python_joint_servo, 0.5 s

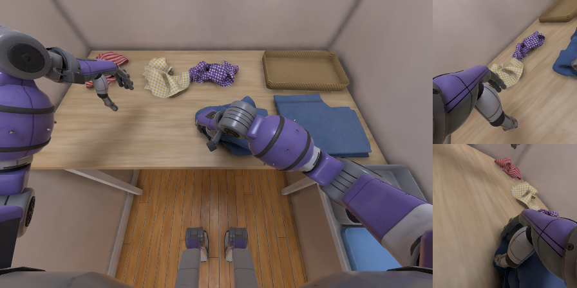R joints 54 25 -58 113 23 -69 25, 433 31 817, 3 2 -100, 76 65 3, 42, tips 15 18 124, 24 76 125, 6 75 125, -10 40 66. L joints 42 43 -1 121 48 -91 11, 480 280 962, 0 -1 -100, -97 24 0, 70, tips 15 -4 124, 21 -89 126, 4 -90 125, -13 -90 121. Torso joints 440. Base. Head 0 63. Camera 146 0 1303, 45 0 -89, 0 -100 0
right.servo_j([0.948, 0.431, -1.013, 1.964, 0.403, -1.211, 0.435])
right.gripper.move(0.042)
right.move_thumb(0.015, 0.018, 0.124)
right.move_index(0.024, 0.076, 0.125)
right.move_middle(0.006, 0.075, 0.125)
right.move_ring(-0.010, 0.040, 0.066)
left.servo_j([0.739, 0.756, -0.012, 2.107, 0.841, -1.585, 0.184])
left.gripper.move(0.070)
left.move_thumb(0.015, -0.004, 0.124)
left.move_index(0.021, -0.089, 0.126)
left.move_middle(0.004, -0.090, 0.125)
left.move_ring(-0.013, -0.090, 0.121)
torso.move(0.440)
base.move(0.000, 0.000, 0.000)
head.move(-0.001, 1.100)

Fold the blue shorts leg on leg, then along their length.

right.servo_j([0.945, 0.432, -1.014, 1.960, 0.401, -1.205, 0.435])
right.gripper.move(0.010)
right.move_thumb(0.015, 0.036, 0.125)
right.move_index(0.024, 0.061, 0.125)
right.move_middle(0.006, 0.061, 0.125)
right.move_ring(-0.010, 0.040, 0.067)
left.servo_j([0.740, 0.757, -0.013, 2.107, 0.841, -1.586, 0.184])
